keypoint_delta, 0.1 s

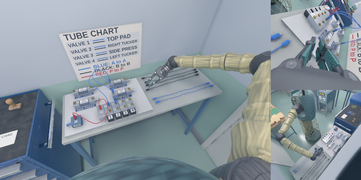R 99 659 674, -73 57 -37, -65 -43 62, 12. Base. Head -18 47. Camera 764, 0 73 68, 100 0 0

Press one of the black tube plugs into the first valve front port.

R514519516497486480484484510 B500500500
